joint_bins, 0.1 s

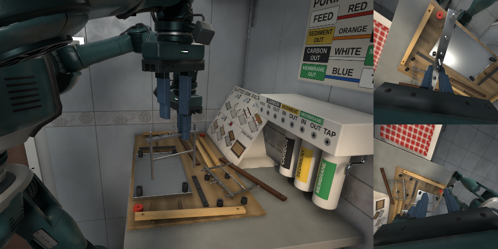R joints 109 33 -85 101 -72 101 -58, 421 -110 326, 1 0 -100, -78 -63 -1, 38. L joints 110 25 -110 97 107 -77 -87, 458 81 204, 1 0 -100, -43 90 0, 15. Torso joints 404. Base. Camera 398 -526 432, 11 95 -31, 99 -10 3

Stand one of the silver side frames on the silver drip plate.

128 128 128 128 128 128 128 88 126 129 129 133 125 129 119 0 128 128 128 128
